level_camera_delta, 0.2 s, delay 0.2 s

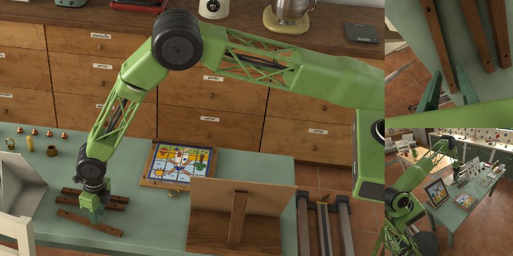R -242 1227 1161, 1 100 0, 37 -1 93, 32. Base. Camera 1262, 3 59 81, 100 -5 0

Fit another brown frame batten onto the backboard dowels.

R497502495500501500500 B500500500
